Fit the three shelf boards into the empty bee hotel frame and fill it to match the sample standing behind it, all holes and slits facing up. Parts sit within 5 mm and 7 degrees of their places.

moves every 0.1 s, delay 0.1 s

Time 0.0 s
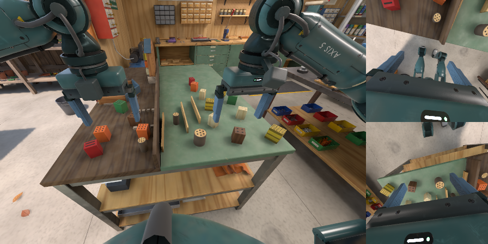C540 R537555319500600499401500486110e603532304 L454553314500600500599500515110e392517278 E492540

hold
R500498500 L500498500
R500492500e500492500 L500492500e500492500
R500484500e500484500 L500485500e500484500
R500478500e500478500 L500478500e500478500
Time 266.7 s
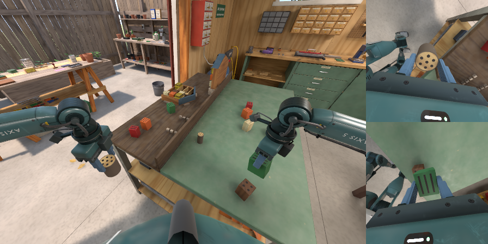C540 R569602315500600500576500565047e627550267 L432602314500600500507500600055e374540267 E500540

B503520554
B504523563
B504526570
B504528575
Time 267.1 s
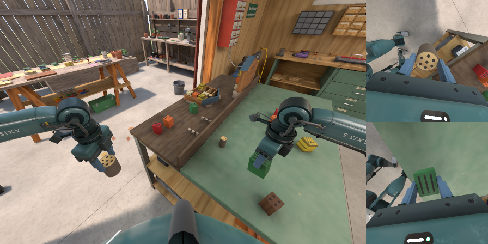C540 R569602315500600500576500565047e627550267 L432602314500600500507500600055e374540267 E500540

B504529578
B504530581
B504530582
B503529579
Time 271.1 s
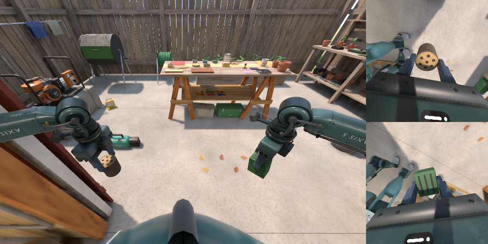C540 R569602315500600500576500565047e627550267 L432602314500600500507500600055e374540267 E500540

B506501493
B511502488
B516502483
L500500501 B520502479
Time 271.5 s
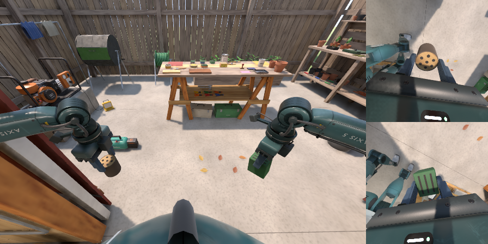C540 R569602315500600500576500565047e628550267 L432602314500600500507500600055e374540267 E500540

B524502475
B527503471
B531504466
B535504461
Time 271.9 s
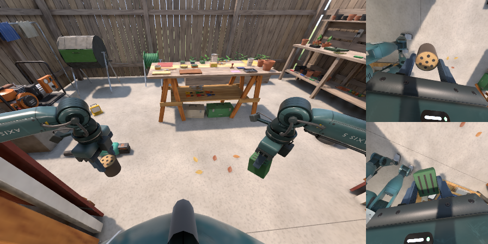C540 R569602315500600500576500565047e628550267 L432602314500600500507500600055e374540268 E500540

B539504458
B542504454
B546504449
B549504446
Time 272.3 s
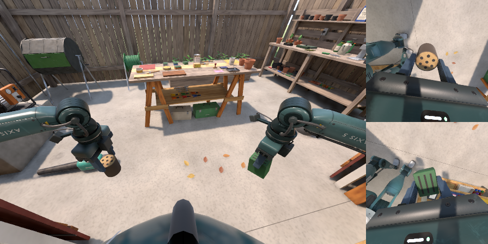C540 R569602315500600500576500565047e628550267 L432602314500600500507500600055e374540268 E500540

B553505443
B556505439
B558505437
B561505434
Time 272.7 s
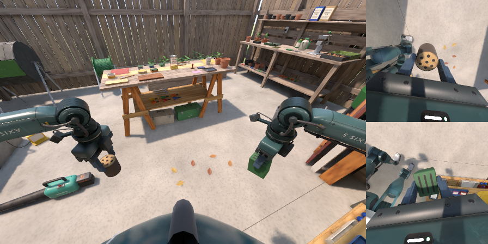C540 R569602315500600500576500565047e628550267 L432602314500600500507500600055e374540267 E500540

B564505430
B567504427
B568504426
B570505424
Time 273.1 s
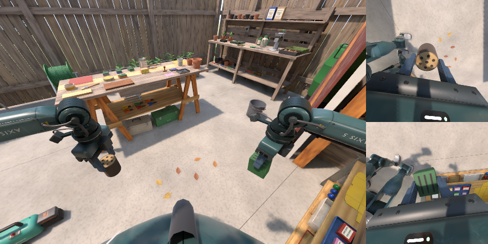C540 R569602315500600500576500565047e628550267 L432602314500600500507500600055e374540267 E500540

B572505421
B574505419
B575505418
B576505417
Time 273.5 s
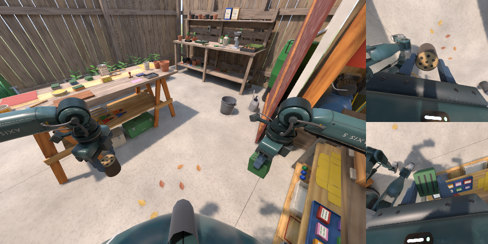C540 R569602315500600500576500565047e628550267 L432602314500600500507500600055e374540267 E500540

B577505415
B578505415
B579505415
B580505414
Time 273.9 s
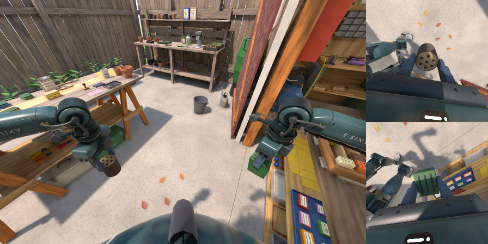C540 R570602315500600500576500565047e628550267 L432602314500600500507500600055e374540268 E500540

B579504414
B577504415
B578505414
B577505415
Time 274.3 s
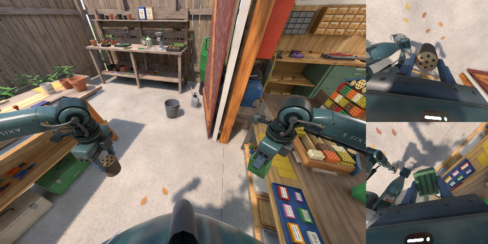C540 R569602315500600500576500565047e628550267 L432602314500600500507500600055e374540268 E500540

B576505417
B575505419
B573505421
B572505421
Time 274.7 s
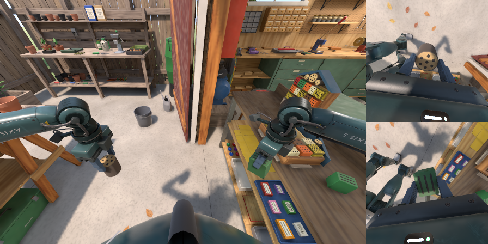C540 R569602315500600500576500565047e628550267 L432602314500600500507500600055e374540268 E500540

B570505423
B568505426
B566505428
B563505431
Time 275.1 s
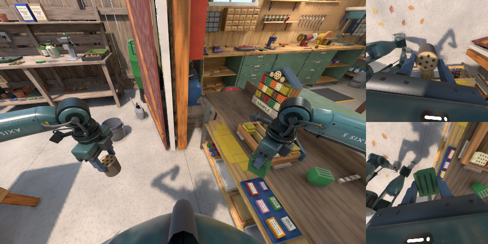C540 R569602315500600500576500565047e628550267 L432602314500600500507500600055e374540267 E500540

B560505434
B558504436
B556504439
B552505443
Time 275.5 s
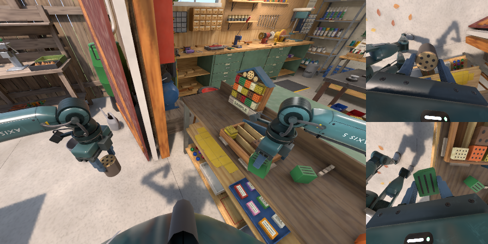C540 R569602315500600500576500565047e628550267 L432602314500600500507500600055e374540267 E500540

B549505447
B546504450
B542504454
B538504458
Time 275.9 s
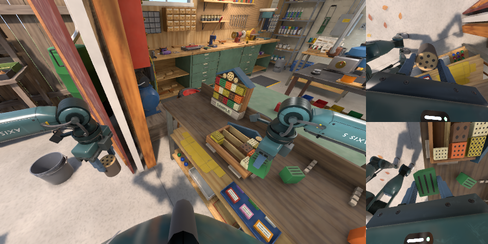C540 R569602315500600500576500565047e628550267 L432602314500600500507500600055e374540267 E500540

B535504462
B531503466
B527503470
B522503475
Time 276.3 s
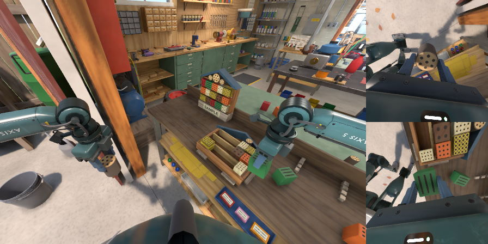C540 R569602315500600500576500565047e628550267 L432602314500600500507500600055e374540267 E500540

B519503479
B514502485
B511501489
B506501493
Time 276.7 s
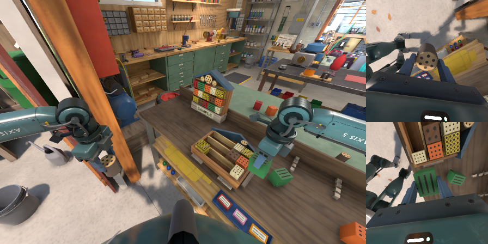C540 R569602315500600500576500565047e628550267 L432602314500600500507500600055e374540267 E500540

hold
hold
hold
hold
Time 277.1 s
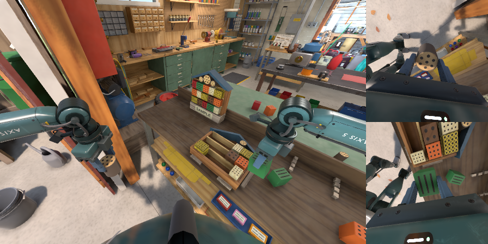C540 R569602315500600500576500565047e628550267 L432602314500600500507500600055e374540268 E500540

hold
hold
hold
B501501496
B504505488
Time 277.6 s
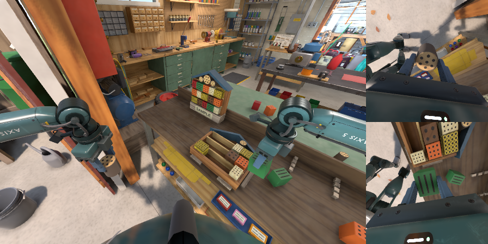C540 R569602315500600500576500565047e627550267 L432602314500600500507500600055e374540268 E500540

B508510477
B513514465
B517518455
B520521445
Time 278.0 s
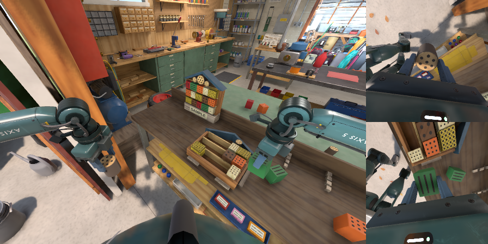C540 R569602315500600500576500565047e628550267 L432602314500600500507500600055e374540268 E500540

B523524437
B526527430
B528529425
B530530422
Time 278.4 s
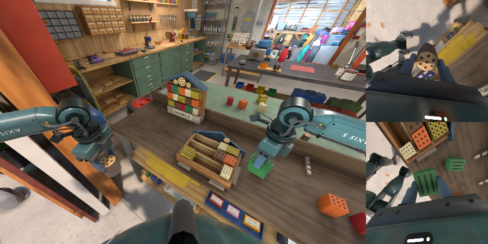C540 R569602315500600500576500565047e628550267 L432602314500600500507500600055e374540268 E500540

B531531419
B531531418
B530530420
B529529422
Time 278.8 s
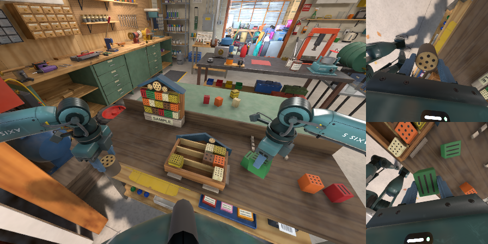C540 R569602315500600500576500565047e628550267 L432602314500600500507500600055e374540268 E500540

B527528426
B524526434
B522524440
B519520448
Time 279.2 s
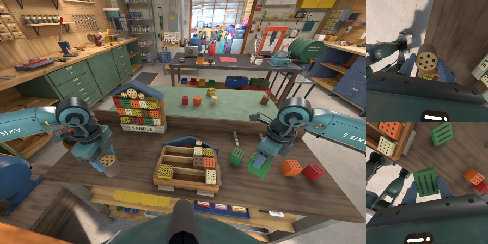C540 R569602315500600500576500565047e628550267 L432602314500600500507500600055e374540268 E500540

B516516457
B512512468
B507508480
B503504491
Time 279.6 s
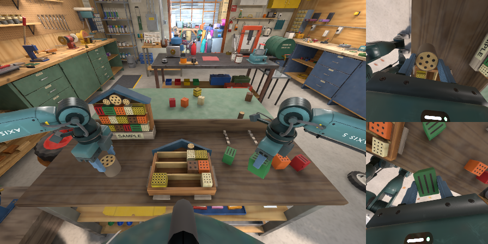C540 R569602315500600500576500565047e628550267 L432602314500600500507500600055e374540267 E500540

hold
hold
hold
hold
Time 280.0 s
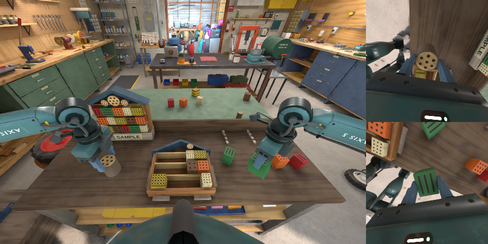C540 R569602315500600500576500565047e627550267 L432602314500600500507500600055e374540267 E500540

R485501500501494501500
R471502499502487502500
R461503498502483503500
R458503498503482504500
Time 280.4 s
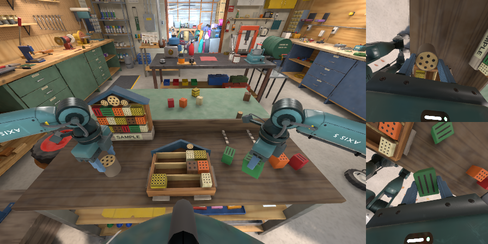C540 R560603314497600502565501576047e624552273 L432602314500600500507500600055e374540267 E500540

R458503499503482504500
R458503498503482504500
R457503498503482504500
R457503498503482504500
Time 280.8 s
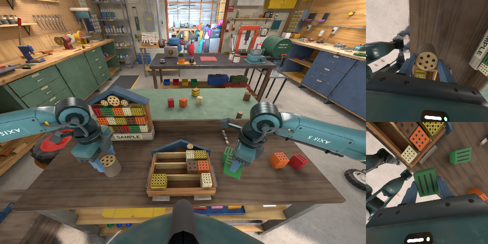C540 R542604314491599505543500590047e616556283 L432602314500600500507500600055e374540267 E500540

R458502498503482504500
R457502498503481504500
R458503498503481503500e474504522
R459503498503482503500
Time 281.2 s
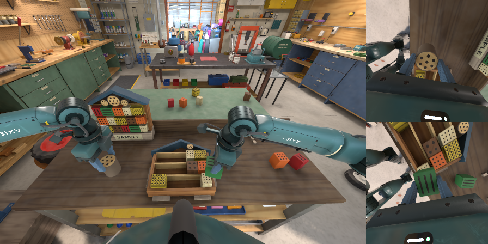C540 R524605313484599505518498598047e605559292 L432602314500600500507500600055e374540268 E500540

R466504499502483504500
R474507499502485504500
R481515499502491502500
R486523499
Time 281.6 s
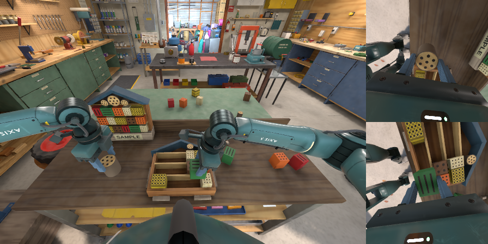C540 R512609312479598505498495600047e597562297 L432602314500600500507500600055e374540268 E500540

R492527499
R498525500
R500516500
hold
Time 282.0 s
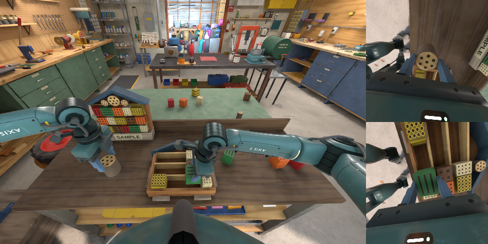C540 R510619312479598505497495600047e595567296 L432602314500600500507500600055e374540267 E500540

hold
hold
R501500499
R502502499
R503504498500501501500
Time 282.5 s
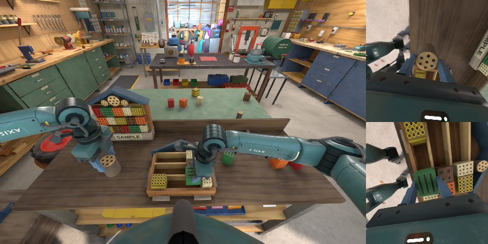C540 R510619312479598505497495600047e596567296 L432602314500600500507500600055e374540267 E500540

R503504498
R503504498501501501500
R502505499
R501506499
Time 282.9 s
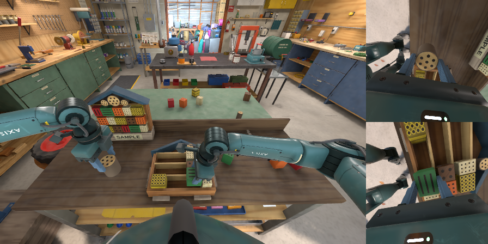C540 R511621311478597506499494600047e597568294 L432602314500600500507500600055e374540267 E500540

R500504499
R500503498
R500503498
R501505499499500500500
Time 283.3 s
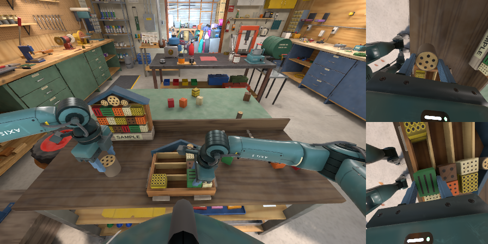C540 R511623311478597506499494600047e598569294 L432602314500600500507500600055e374540267 E500540

R501506500
R501506500498500500500
R501506500
R501506500
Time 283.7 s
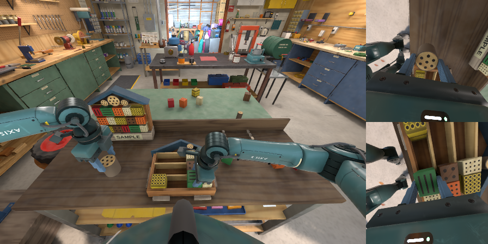C540 R512625311478597504499495600047e598570293 L432602314500600500507500600055e374540267 E500540

R501506500499500500500
R501506500
R500505499499500500500
R500505499
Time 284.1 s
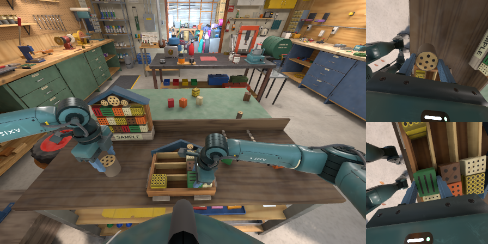C540 R512628311478597504498496600047e598571293 L432602314500600500507500600055e374540267 E500540

R500506499499500500500
R500506500498500500500
R500506500497500500500
R499506500
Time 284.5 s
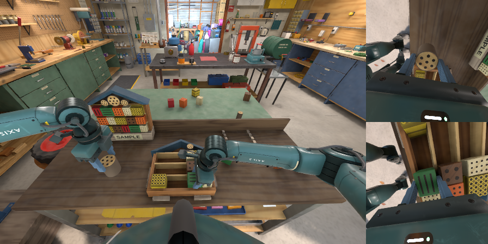C540 R512630311478598502498498600047e597572293 L432602314500600500507500600055e374540267 E500540

R499505500498500500500
R500505500
R500505500499500500500
hold
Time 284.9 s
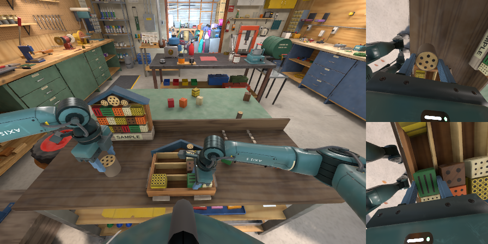C540 R512632311478598499498500600047e596573293 L432602314500600500507500600055e374540267 E500540

hold
R501503500500500500514 L502500502
R500503500500500500505 L514500509
R500502500 L527500517500499500500
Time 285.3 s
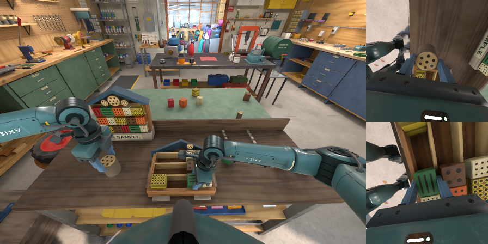C540 R512633311478598499498501600055e596573293 L433602315500600500507500600055e376540270 E500540

L539501525500498500500
L544501529500498500500
L548501530500498500500
R501499500 L548501530501498499500
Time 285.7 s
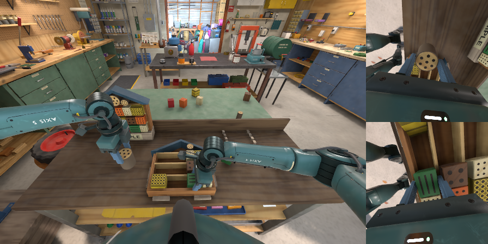C540 R512633311478598499498501600052e596573293 L449603325500600499505501600055e389540288 E500540

R501492500 L548501530501498499500e542499535
R500484500 L547500530501498500500
R499475500 L548500531500498500500
R502470501500500500512 L547501530500498500500
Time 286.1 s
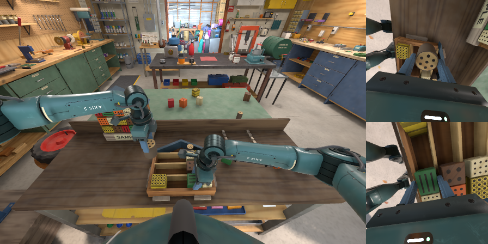C540 R512629311478598499498500600052e597571294 L469603338500600499502501600055e408541302 E500540

R514470504 L547501530501498499500
R529475507499500498500 L547501530501498499500
R542486510499500497500 L541504527501498500500
R550495512500499497500 L534509522501498500500
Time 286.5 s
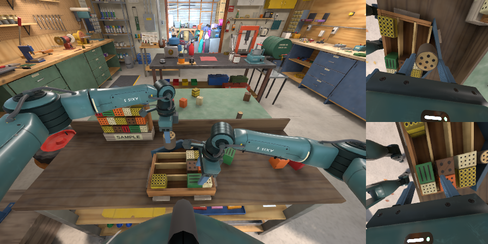C540 R520617313480598499498501600064e605564291 L488604351500600499499501600055e430542309 E500540

R553500513500499497500 L520517514
R553500513500499497500 L509521506
R553500514500500496500 L501516502
R554500514500500496500
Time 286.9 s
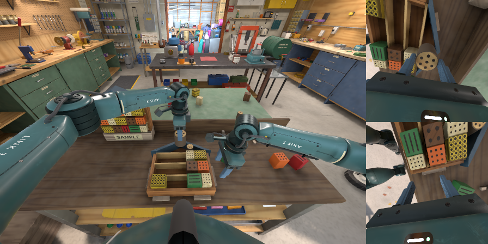C540 R542617319484599499497501600064e617559280 L496611356500600500498500600055e438547310 E500540

R554500514500499497500
R555500513500499497500
R554500513500500496500
R553500513500500496500
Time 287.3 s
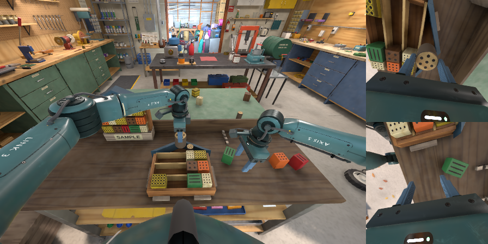C540 R565617325488599499496501600064e624555271 L495612356500600500498500600055e438547310 E500540

R554500514501500496500
R554500514501499497500
R553500514500499497500
R554500514500500496500e504491495
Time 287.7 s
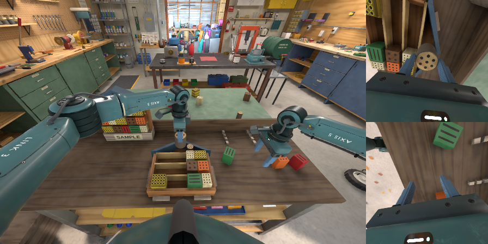C540 R588617331493600500496500600064e628552266 L495612356500600500498500600055e438547310 E500540

R554500513500500496500e503493496
R553500513500500496500
R544507511500499497500
R534514509
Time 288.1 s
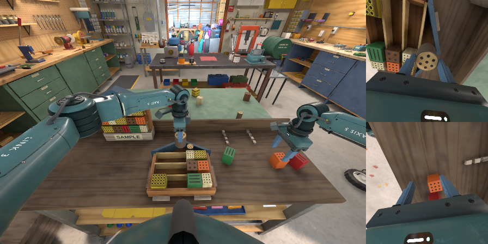C540 R610617337498600499495501600064e628551265 L495611356500600500498500600055e438546310 E500540

R520522506501500498500
R509525502
R502518500
R500507500500500500500
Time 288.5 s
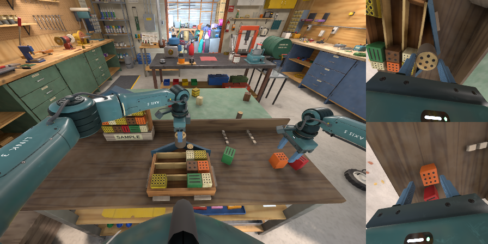C540 R617626338500600500495500600064e627553266 L495612356500600500498500600055e438546310 E500540

hold
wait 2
R500499500
hold
R500499500
